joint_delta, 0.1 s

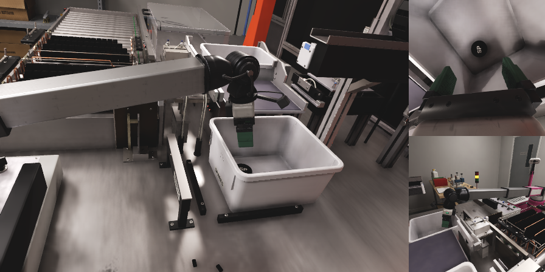R joints 84 99 388 382 -7 -84 -152, 55 -1338 154, -9 -26 -96, -93 38 -1, 94. Camera -502 -1025 537, 79 -27 -55, -24 -96 13

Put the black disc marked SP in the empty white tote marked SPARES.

R498518502502500482499500
